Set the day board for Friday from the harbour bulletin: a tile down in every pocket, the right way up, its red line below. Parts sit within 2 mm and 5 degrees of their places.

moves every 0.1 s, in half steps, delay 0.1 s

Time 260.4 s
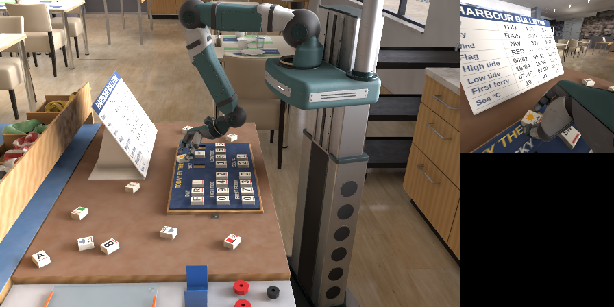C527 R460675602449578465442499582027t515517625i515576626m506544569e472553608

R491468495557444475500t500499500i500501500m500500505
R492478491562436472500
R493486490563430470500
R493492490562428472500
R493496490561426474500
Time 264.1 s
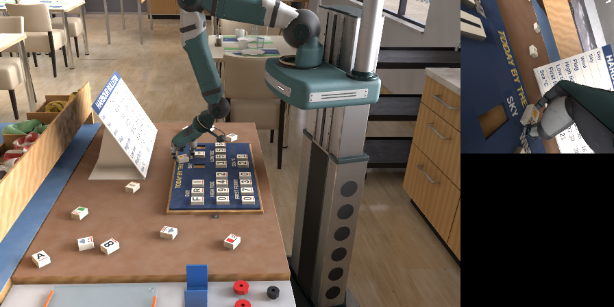C527 R459679601487592537406500467021t515522625i514572627m506544574e472543598

R499498502492510498500m500500497
R496498505477528493500t501506499m500500497
R496498507464546494500m500500497
R498498508455558496500m500500497
R498498508457560498500m500500497
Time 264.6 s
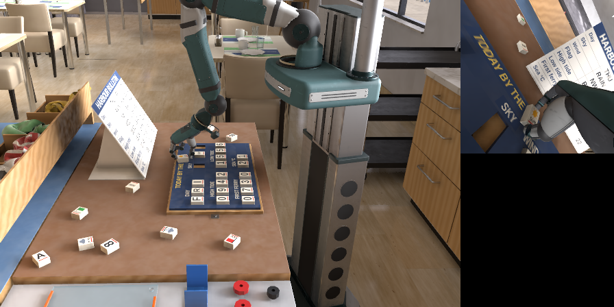C527 R459679602498598517400499496021t515521624i515571625m507544570e473540600

R500500508462554502500
R502492507474538503500
R501478502487518501500
R512466493497502497500
R530462482502492492500
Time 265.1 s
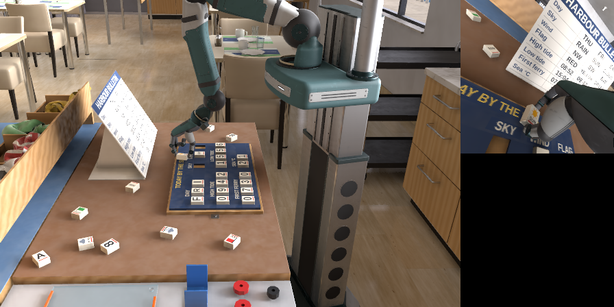C527 R459676602500600498403500524021t515521624i515571625m507544568e474537603

R549474468505484489500
R562496457504476485500
R560516459504478485500
R542530470503484488500
R523528484502490492500
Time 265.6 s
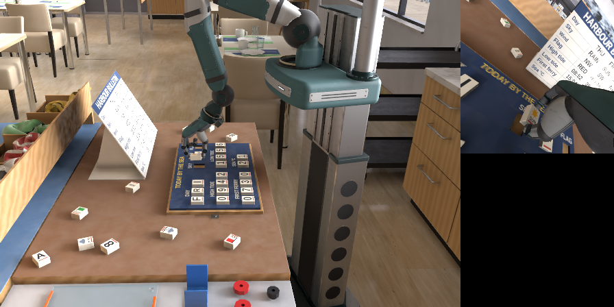C527 R474675593511599503401511508021t515521624i515571625m507544568e474534596

R509514492
hold
hold
R498500499
hold
